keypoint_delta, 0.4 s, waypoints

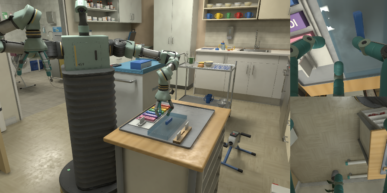R -488 192 967, 0 100 0, 93 0 37, 142, tips 0 -82 147, 71 41 147, -71 41 147. L 102 497 1190, -2 100 2, 96 2 -26, 50, tips 0 33 147, 29 -16 147, -28 -16 146. Base. Camera 584, 0 31 95, 100 0 0

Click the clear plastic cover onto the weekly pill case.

R499500500 L541505502502499478507502514t500500500i500499500m500500500 B500500500
